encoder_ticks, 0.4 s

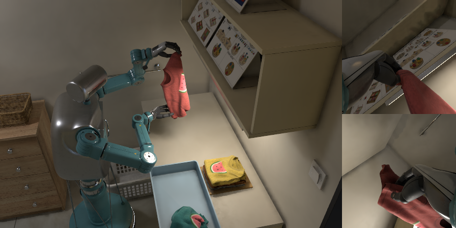R joints 74 16 -81 118 -17 -71 -13, 550 47 269, 98 -17 0, 17 98 0, 20, tips 15 29 124, 21 62 126, 4 65 125. L joints 102 14 -38 101 11 -78 40, 597 71 631, 90 -15 -41, -40 7 -91, 3, tips 13 -41 123, 21 -59 125, 4 -60 125. Torso joints 264. Base. Camera 289 -1435 1378, 14 79 -60, 98 -19 -3
2887,2233,1123,3388,1852,1242,1903,20,15,29,124,21,62,126,4,65,125,3204,2205,1615,3198,2178,1159,2506,3,13,-41,123,21,-59,125,4,-60,125,264,0,0,2048

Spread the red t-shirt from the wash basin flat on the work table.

2888,2223,1123,3377,1851,1243,1903,8,15,35,124,21,56,126,4,58,125,3204,2205,1615,3198,2178,1158,2506,0,17,-54,118,20,-48,121,4,-55,123,264,0,0,2048
